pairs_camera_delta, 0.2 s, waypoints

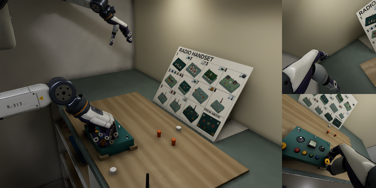R -123 153 762, 0 92 39, 96 -11 27, 12, tips 16 33 125, 24 62 126, 6 58 125, -10 43 56, -22 42 51. L -107 -279 1264, 0 92 40, -82 23 -52, 96, tips 15 12 123, 21 -106 124, 4 -106 125, -13 -106 122, -28 -104 102. Base. Camera 509, 0 -92 -39

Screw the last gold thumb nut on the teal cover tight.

R: position x=+0 y=-3 z=+3 rotation rx=+0.2 ry=+0.5 rz=+0.2 grip=-12 thumb thumb_x=+4 thumb_y=+13 thumb_z=-4 index index_x=-2 index_y=-9 index_z=-3 middle middle_x=+0 middle_y=-6 middle_z=-2 ring ring_x=+0 ring_y=+0 ring_z=+0 little little_x=+0 little_y=+0 little_z=+0 | L: position x=+1 y=+0 z=-1 rotation rx=-0.2 ry=-0.5 rz=-0.1 thumb thumb_x=+0 thumb_y=+0 thumb_z=+0 index index_x=+0 index_y=+0 index_z=+0 ring ring_x=+0 ring_y=-1 ring_z=+0 | base forward=+0 left=+0 turn_left=+0.0
